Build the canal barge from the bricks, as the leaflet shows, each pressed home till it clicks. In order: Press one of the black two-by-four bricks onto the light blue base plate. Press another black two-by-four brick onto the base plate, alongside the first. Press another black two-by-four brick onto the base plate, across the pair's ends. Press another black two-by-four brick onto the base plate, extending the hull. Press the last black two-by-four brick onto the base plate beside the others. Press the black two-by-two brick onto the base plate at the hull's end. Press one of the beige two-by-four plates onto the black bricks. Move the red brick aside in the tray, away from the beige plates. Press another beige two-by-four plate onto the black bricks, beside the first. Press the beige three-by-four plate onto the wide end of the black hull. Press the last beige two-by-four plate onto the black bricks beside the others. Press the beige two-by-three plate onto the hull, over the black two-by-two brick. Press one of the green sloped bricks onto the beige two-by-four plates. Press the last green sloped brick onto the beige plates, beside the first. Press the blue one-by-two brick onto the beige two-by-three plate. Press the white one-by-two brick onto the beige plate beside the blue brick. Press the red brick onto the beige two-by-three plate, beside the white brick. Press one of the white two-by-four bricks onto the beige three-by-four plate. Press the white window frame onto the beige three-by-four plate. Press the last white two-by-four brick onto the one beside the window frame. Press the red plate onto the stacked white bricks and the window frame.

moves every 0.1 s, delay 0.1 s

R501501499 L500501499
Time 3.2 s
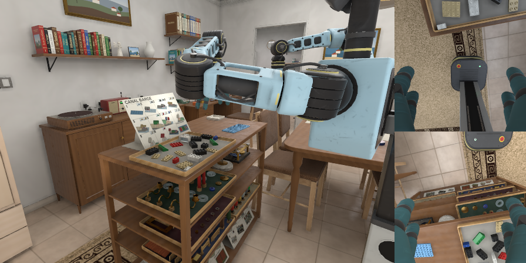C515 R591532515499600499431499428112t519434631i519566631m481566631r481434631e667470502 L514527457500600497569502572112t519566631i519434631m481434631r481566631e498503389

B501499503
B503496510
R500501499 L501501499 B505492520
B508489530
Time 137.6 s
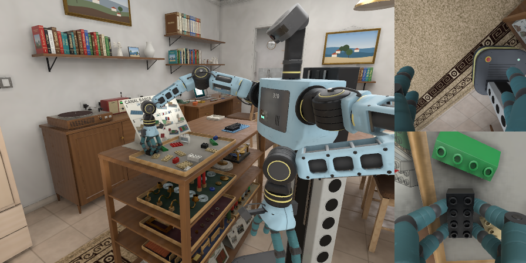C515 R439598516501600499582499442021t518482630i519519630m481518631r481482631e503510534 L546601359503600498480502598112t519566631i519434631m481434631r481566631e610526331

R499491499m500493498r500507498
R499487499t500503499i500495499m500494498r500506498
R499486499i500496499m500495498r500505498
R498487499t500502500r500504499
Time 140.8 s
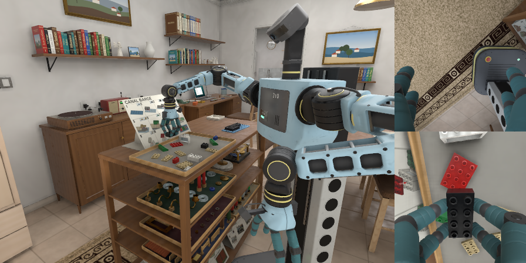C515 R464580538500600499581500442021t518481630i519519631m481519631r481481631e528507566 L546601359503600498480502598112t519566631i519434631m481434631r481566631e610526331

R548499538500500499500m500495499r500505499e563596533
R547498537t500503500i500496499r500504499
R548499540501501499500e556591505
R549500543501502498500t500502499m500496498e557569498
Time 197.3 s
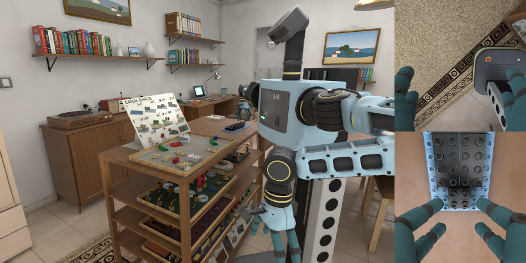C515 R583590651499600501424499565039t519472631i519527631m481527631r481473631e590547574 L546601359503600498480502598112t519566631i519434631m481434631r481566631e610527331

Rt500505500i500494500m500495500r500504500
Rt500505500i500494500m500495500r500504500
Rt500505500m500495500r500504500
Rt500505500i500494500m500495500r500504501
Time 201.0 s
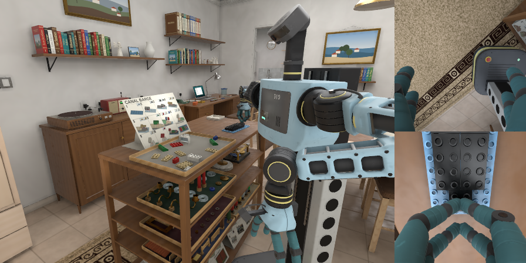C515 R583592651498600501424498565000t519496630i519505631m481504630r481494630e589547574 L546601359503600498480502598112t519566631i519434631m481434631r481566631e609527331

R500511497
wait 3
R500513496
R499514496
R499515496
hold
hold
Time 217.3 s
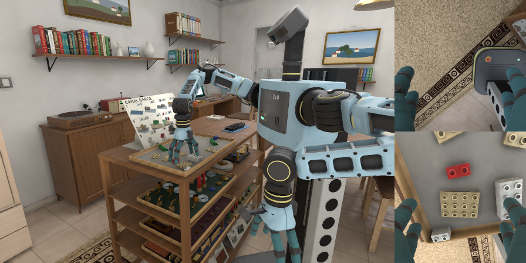C515 R483590476501600501569499572104t519440631i519560632m481560631r481440631e507503538 L546601359503600498480502598112t519566631i519434631m481434631r481566631e610527331

Rt500512498i500490500m500489500r500511500
Rt500506499i500489498m500489497r500510497
Rt500505499i500491497m500496500r500504500
Rt500502498i500496499m500496497r500504497
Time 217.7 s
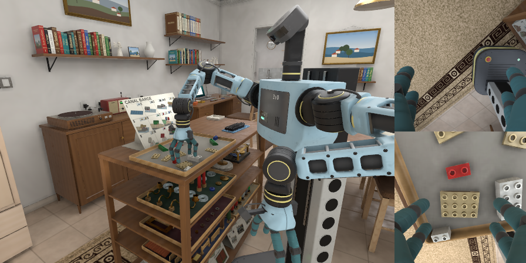C515 R483590476501600501569499572077t519455630i519548631m481547631r481454631e507503538 L546601359503600498480502598112t519566631i519434631m481434631r481566631e610527331

Rt500505499i500498501m500495500r500505500
Rt500501499i500499499m500498498r500502498
hold
Rr500499499
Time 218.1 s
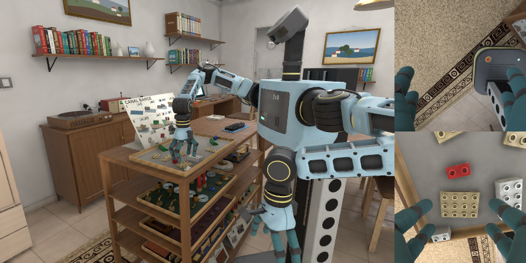C515 R483590476501600501569499572068t519458629i519542629m481542629r481458629e507503538 L546601359503600498480502598112t519566631i519434631m481434631r481566631e610527331

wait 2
Rt500505491i500495491m500495491r500505491
hold
Rt500505492i500496492m500495492r500505492
Rt500506494i500495493m500494493r500506493
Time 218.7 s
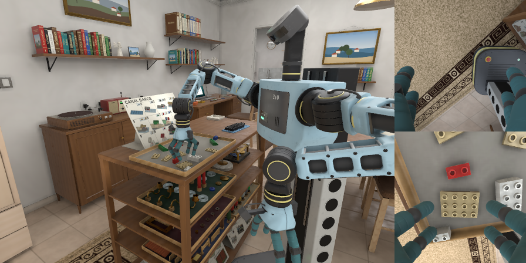C515 R483590476501600501569499572059t519462621i519538622m481538622r481462622e507503538 L546601359503600498480502598112t519566631i519434631m481434631r481566631e610527331

Rt500502500i500497500m500496500r500503500
Rt500507498i500489497m500489497r500510497
Rt500501499i500498499m500498499r500502499
Rt500505497i500493497m500493497r500507497
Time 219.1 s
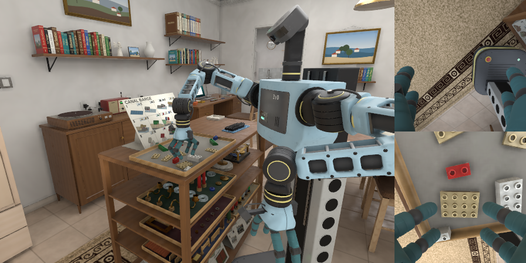C515 R483590476501600501569499572047t519468618i519531619m481531618r481469618e507503538 L546601359503600498480502598112t519566631i519434631m481434631r481566631e610527331

Rt500497500i500505500m500504500r500496500
Rt500499499i500503499m500503499r500497499
hold
hold
R497501502t500501499i500499499m500499499r500502499
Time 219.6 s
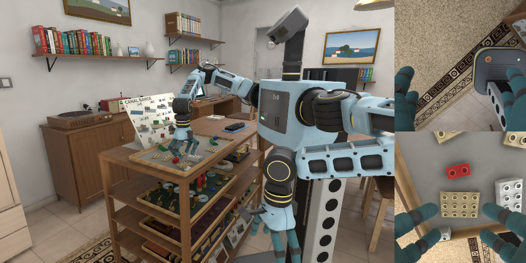C515 R483590476501600501569499572049t519468616i519533617m481533617r481467617e507503538 L546601359503600498480502598112t519566631i519434631m481434631r481566631e610527331

R496501507500501500500t500505499i500493498m500493498r500508498
R495500516500503500500t500505495i500495495m500495495r500505495
R494500525500504500500t500501499i500498499m500498499r500502499
R493500532500505500500t500505497i500492496m500492496r500508496
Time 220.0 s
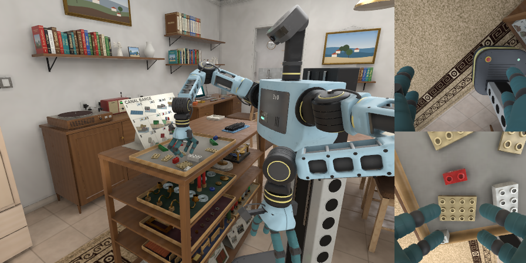C515 R482589481501600500571499570040t518472613i519528614m481528613r481472613e509503542 L546601359503600498480502598112t519566631i519434631m481434631r481566631e610527331

R491501537501506500500t500502497i500498497m500498497r500502497
R491502539501506500500t500502497r500501497
R491502541501506500500t500500498i500501498m500501498r500499498
R490503541501506500500t500502499i500498498m500498498r500502498
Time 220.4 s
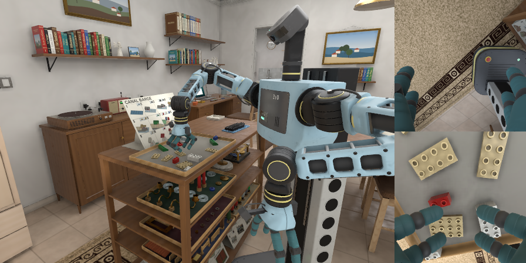C515 R480589491501600500575500567035t518474610i519525611m481525611r481475611e513504548 L546601359503600498480502598112t519566631i519434631m481434631r481566631e610527331

R490503541501506500500t500500499i500500499m500500499r500500499
R490505539501506500500t500502499i500497499m500497499r500503499
R491507536501506500500t500499500i500501500m500501500r500499500
R493509527501505500500
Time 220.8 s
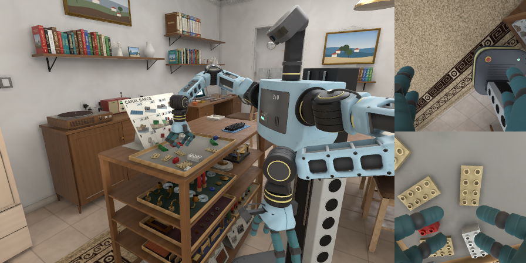C515 R477590504500600500579500561033t518475609i519524610m481524610r481476610e519506557 L546601359503600498480502598112t519566631i519434631m481434631r481566631e610527331

R495509517r500498500
R497508508
hold
hold
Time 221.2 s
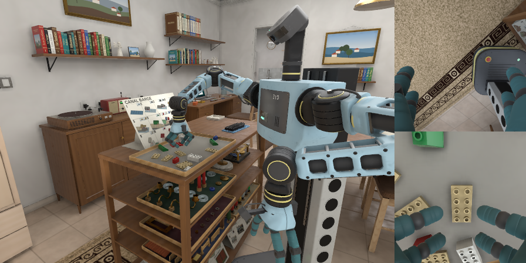C515 R476592510500600500581499559034t518475610i519525610m481525610r481475610e521508561 L546601359503600498480502598112t519566631i519434631m481434631r481566631e610527331

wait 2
R498502501
R498503502500501500500
R497507502
R498511502
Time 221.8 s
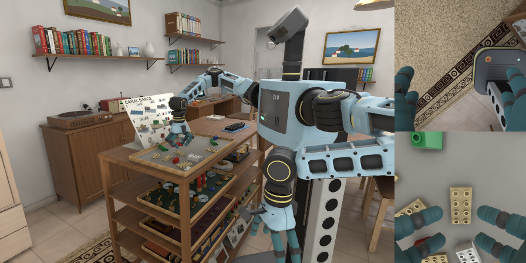C515 R476593511500600501581499559035t518475610i519525610m481525610r481475610e521508561 L546601359503600498480502598112t519566631i519434631m481434631r481566631e610527331

R498514501
R499516500
R499517499e503502504
R499517499
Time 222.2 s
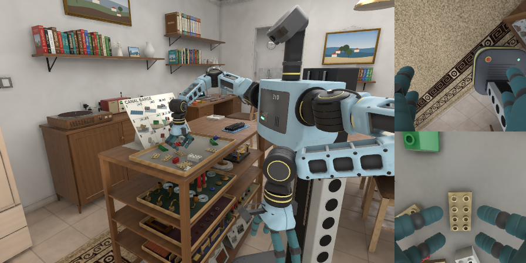C515 R475596512500600500581499558035t518475610i519525610m481525610r481475610e521509561 L546601359503600498480502598112t519566631i519434631m481434631r481566631e610527331

R498516499
R498516499
R498513499
R498510499
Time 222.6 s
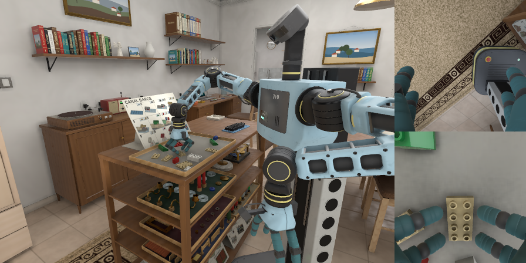C515 R475601512500600500581499558035t518475610i519525610m481525610r481475610e519509559 L546601359503600498480502598112t519566631i519434631m481434631r481566631e610526331

hold
hold
hold
hold
hold
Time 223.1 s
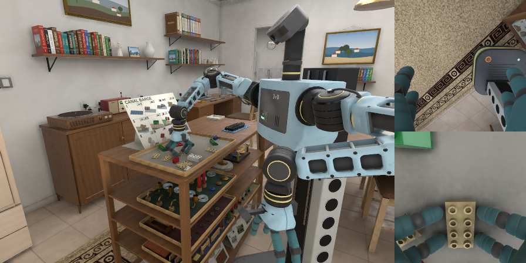C515 R475603512500600500581500558034t518475610i519525610m481525609r481475610e518510558 L546601359503600498480502598112t519566631i519434631m481434631r481566631e610526331

hold
R499502499
hold
R499503499
hold
R498502499
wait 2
Rt500504500i500496500m500496500r500504500
hold
Rt500504500i500496500m500495500r500504500
R499502499t500505500i500495500m500495500r500505500
Rt500501499i500498499m500498499r500502499
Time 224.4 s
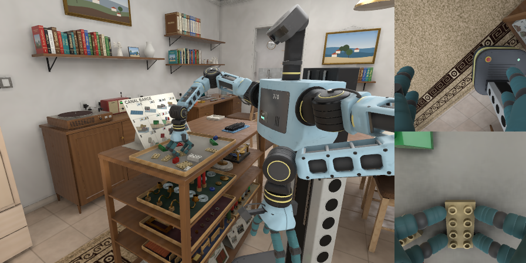C515 R475603512500600500581500558027t518479610i519522610m481521610r481478610e518510558 L546601359503600498480502598112t519566631i519434631m481434631r481566631e610526331

Rt500503498i500496497m500496497r500504497
Ri500496497r500504497
hold
hold
Rm500498499
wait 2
R499502498
R499502499e507497505
R499501499
Re506494504
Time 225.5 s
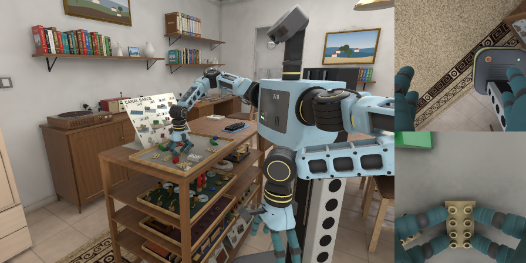C515 R475603511500600500581500558024t518480608i519520608m481520608r481480608e518510558 L546601359503600498480502598112t519566631i519434631m481434631r481566631e610526331

R499500500
R499500500
Rt500502500i500497500m500497500r500503500
R498500499t500502499i500497499m500497499r500503499
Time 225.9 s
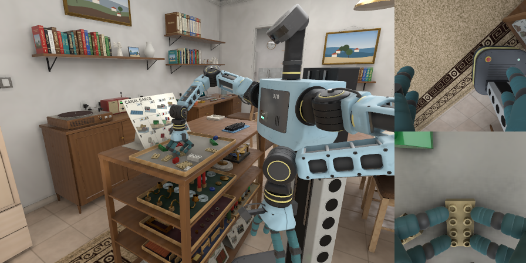C515 R475603512500600500581500558021t518481608i519518607m481518607r481482607e518508557 L546601359503600498480502598112t519566631i519434631m481434631r481566631e610526331

R498499498t500503499i500496499m500496499r500504499
R498498498i500495498m500495498r500505498
R498498499t500503498m500494497r500506497
R498498499t500504498i500494497
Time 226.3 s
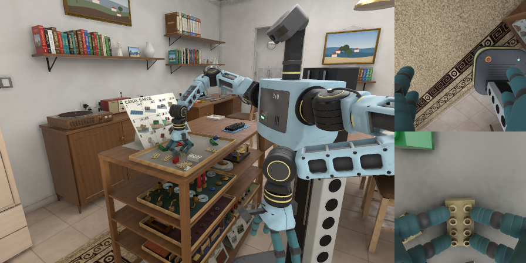C515 R475602512500600500581500558020t518482608i519518608m481518608r481482608e518507557 L546601359503600498480502598112t519566631i519434631m481434631r481566631e610526331

R498498499i500493496m500493496r500507496
R498497499
hold
hold
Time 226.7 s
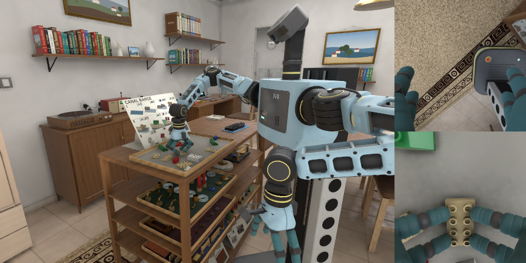C515 R475601512500600500581500558020t518482608i519518608m481518608r481482608e518507558 L546601359503600498480502598112t519566631i519434631m481434631r481566631e610526331

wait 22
R498500499
R498499499
R498498499
R499497499
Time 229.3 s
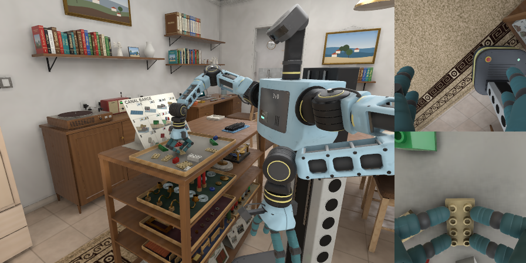C515 R475600512500600500581500558020t518482608i519518608m481518608r481482608e519507558 L546601359503600498480502598112t519566631i519434631m481434631r481566631e610526331

R500493500
R501488501
R503482504
R506478508
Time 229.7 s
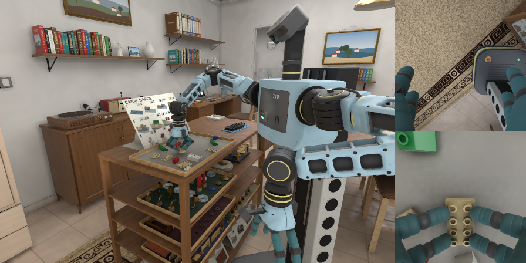C515 R475597512500600500581500558020t518482608i519518608m481518608r481482608e520506559 L546601359503600498480502598112t519566631i519434631m481434631r481566631e610526331

R512478517
R518480525
R523484533501499499500
R527487537501498499500e561566546
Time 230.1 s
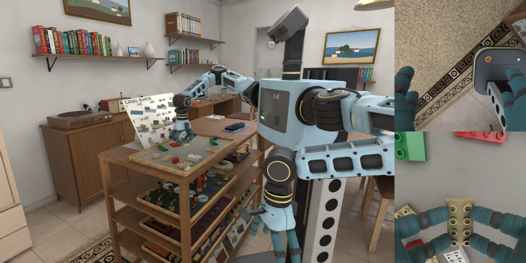C515 R481589520499600500581500558020t518482608i519518608m481518608r481482608e531508568 L546601359503600498480502598112t519566631i519434631m481434631r481566631e610526331

R529491536500496499500e565602539
R532495537500496499500e567626523 Le503499501
R535497540501496499500
R537499547502498498500e567593495
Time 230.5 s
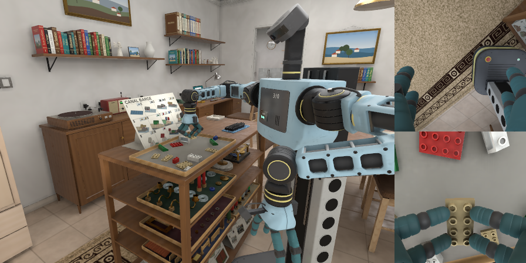C515 R489586531499600499579502562020t518482608i519518608m481518608r481482608e545528578 L546600359503600498480502598112t519566631i519434631m481434631r481566631e610526331

R540499552503498498500e569557493
R541499555503498498500e569530493
R541497555503497498500
R540497555503497498500
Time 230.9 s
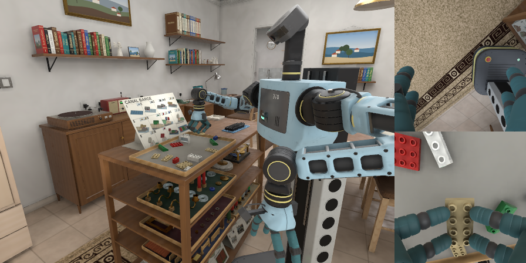C515 R501585546499600498577502564019t518482608i519517608m481518608r481482608e564552577 L546601359503600498480502598112t519566631i519434631m481434631r481566631e610527331

R541497554503497498500
R541498554503497498500
R541498554502496498500e550509481
R541498555502496499500
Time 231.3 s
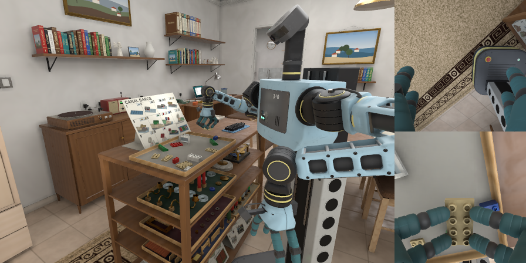C515 R514584564500600500575501567019t518482608i519517608m481518608r481482608e581558572 L546601359503600498480502598112t519566631i519434631m481434631r481566631e610527331

R541499555502496499500
R542500556502496499500
R541501555502496499500
R541501555502496499500
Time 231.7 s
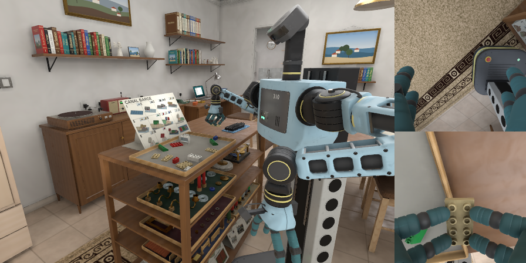C515 R526584581499600500571500570019t518482608i519517608m481518608r481482608e593559567 L546601359503600498480502598112t519566631i519434631m481434631r481566631e610527331

R541501554501496499500
R542501553501496499500
R541501552
R540501551502497499500e510492497
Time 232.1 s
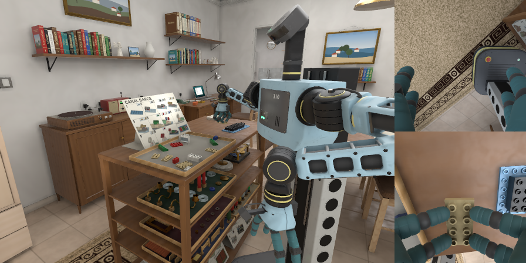C515 R539584598500600500568500573019t518482608i519517608m481518608r481482608e600557564 L546601359503600498480502598112t519566631i519434631m481434631r481566631e610527331

R539502549502497499500
R538503548502497499500
R535504545
R532504541
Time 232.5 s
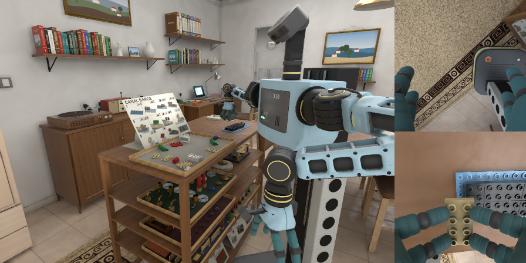C515 R551585614500600500566500575019t518482608i519517608m481518608r481482608e603555563 L546601359503600498480502598112t519566631i519434631m481434631r481566631e610527331

R526509534501499499500
R520514527
R512518517
R506519509
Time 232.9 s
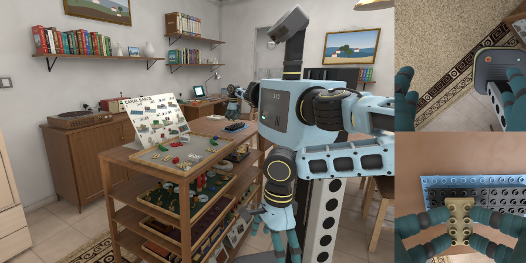C515 R559588625500600500565500576019t519482608i519517608m481518608r481482608e603552565 L546601359503600498480502598112t519566631i519434631m481434631r481566631e610527331

R503517503
R501513500
R500508499
R499504499501500500500
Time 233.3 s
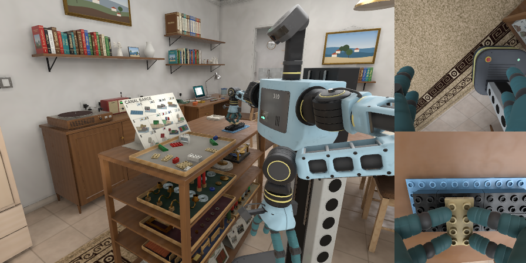C515 R560593627501600501565499576015t518484607i519515607m481518608r481482608e603553564 L546601359503600498480502598112t519566631i519434631m481434631r481566631e610527331

Ri500497498
R499501498
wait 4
R500500498
R500499498
hold
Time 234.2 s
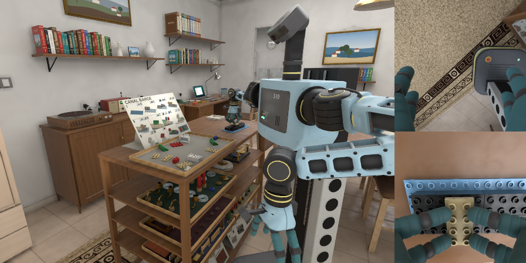C515 R560593627501600501565499576015t518484607i519515607m481518608r481482608e604553564 L546601359503600498480502598112t519566631i519434631m481434631r481566631e610527331

hold
R499500498
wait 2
R499502498501500501500e498504500
R500504498502500502500
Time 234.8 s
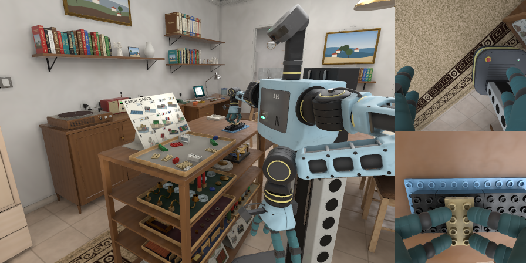C515 R560593627501600501565499576015t518484607i519515607m481518608r481482608e604553564 L546601359503600498480502598112t519566631i519434631m481434631r481566631e610527331

R500505498502500503500
R501505498502500503500e498510496
R500505498
R500505498e494511498
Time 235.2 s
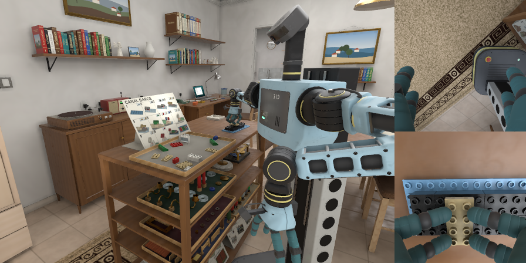C515 R561594627498600503565499576015t518484607i519515607m481518608r481482608e604555563 L546601359503600498480502598112t519566631i519434631m481434631r481566631e610527331

R499505498
R499505498
R499504498
R500503498
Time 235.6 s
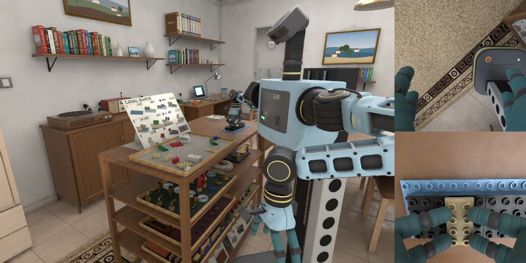C515 R561596627497600504565499576015t518484607i519515607m481518608r481482608e603558561 L546601359503600498480502598112t519566631i519434631m481434631r481566631e610527331

R500502498
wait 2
R499503498
R499506499
R499509499
R499511499
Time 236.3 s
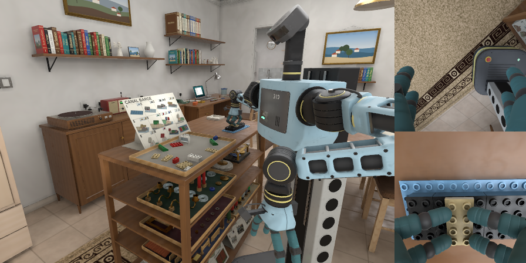C515 R561596626497600504565499576015t518484607i519515607m481518608r481482608e603559561 L546601359503600498480502598112t519566631i519434631m481434631r481566631e610527331

R499512499
R499513499
R499512499i500497499
R499512499
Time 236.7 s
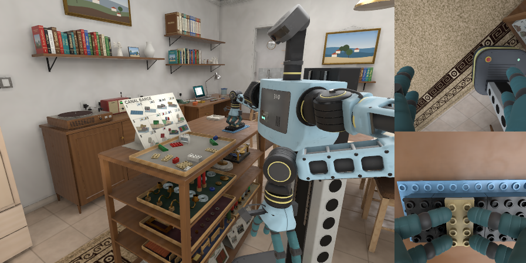C515 R561597626497600504565499576015t519484607i519515606m481518607r481483607e603559561 L546601359503600498480502598112t519566631i519434631m481434631r481566631e609527331

R499513499
R499514499
hold
R499515499
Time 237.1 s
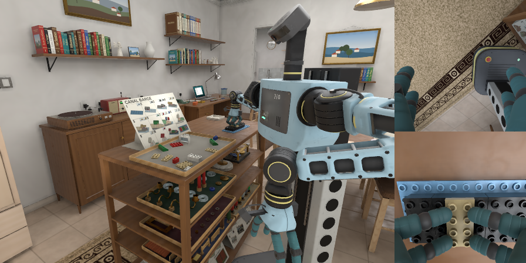C515 R561598626497600504565499576015t519484606i519515606m481518607r481483606e603559561 L546601358503600498480502598112t519566631i519434631m481434631r481566631e609527331

hold
hold
R499516500
hold
hold
R499515500
hold
R499516500
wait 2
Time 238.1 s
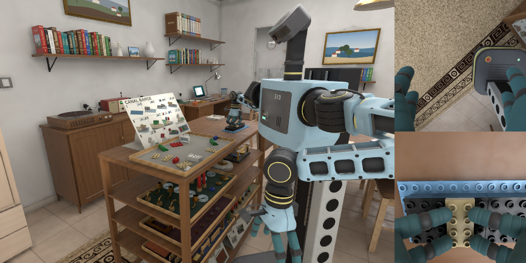C515 R561598626496600504565499576015t519484606i519516606m481518606r481484606e603559562 L546601358503600499480502598112t519566631i519434631m481434631r481566631e609527331

R499505500t500501500i500498499m500496499r500503499
R499508500t500499500i500499500m500500501r500500501
R499506500t500498500i500502500m500502500r500498500
R499504499t500496500i500505500m500504500r500496500
R499503499t500491502i500509502m500507503r500493502
